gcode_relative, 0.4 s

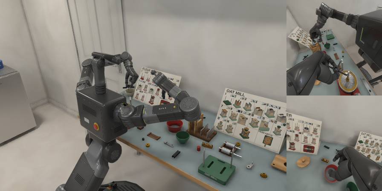R 417 -164 260, 9 33 -94, 97 -26 0, 18, tips 15 24 124, 15 70 126, 6 43 74, -10 40 66, -21 39 59. L 332 119 292, -46 -3 -89, -6 100 0, 10, tips 16 -30 124, 16 -65 125, 7 -45 63, -10 -43 56, -22 -42 51. Base. Camera -654 -1059 991, 61 64 -46, 70 -71 -6

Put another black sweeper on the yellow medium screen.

T1 G91 G1 X-0.7 Y0.0 Z0.3 A0.0 B0.0 C0.0 S17.9
T2 G91 G1 X-43.3 Y9.4 Z-11.7 A0.0 B0.0 C0.0 S0.0
